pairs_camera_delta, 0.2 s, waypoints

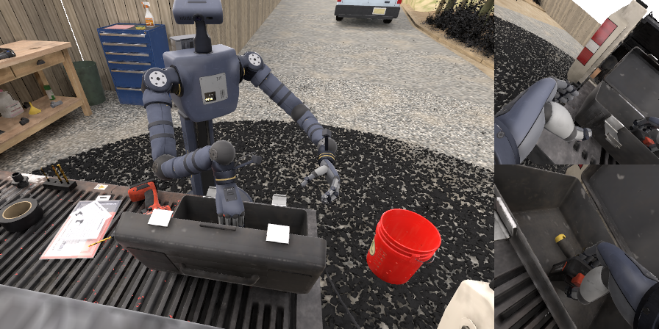R -41 179 780, -9 76 65, 31 64 -70, 41, tips 15 17 124, 21 73 126, 4 74 125, -13 72 122, -27 70 109. L 226 86 848, -75 59 -30, -62 -47 63, 70, tips 15 -4 125, 21 -89 125, 4 -89 125, -13 -90 122, -28 -92 108. Camera 702, 0 -80 -60

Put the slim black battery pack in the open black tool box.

R: position x=+0 y=+0 z=+0 rotation rx=+0.0 ry=+0.1 rz=+0.1 grip=+2 thumb thumb_x=+0 thumb_y=-2 thumb_z=+0 index index_x=+0 index_y=+3 index_z=+0 middle middle_x=+0 middle_y=+2 middle_z=+0 ring ring_x=+0 ring_y=+2 ring_z=+0 little little_x=+0 little_y=+3 little_z=+0 | L: position x=+0 y=+0 z=-1 rotation rx=+0.6 ry=+0.5 rz=-0.1 grip=+1 thumb thumb_x=-1 thumb_y=+0 thumb_z=-1 index index_x=+0 index_y=-1 index_z=+1 middle middle_x=+0 middle_y=+0 middle_z=+0 ring ring_x=+0 ring_y=+0 ring_z=+0 little little_x=+0 little_y=+1 little_z=+0
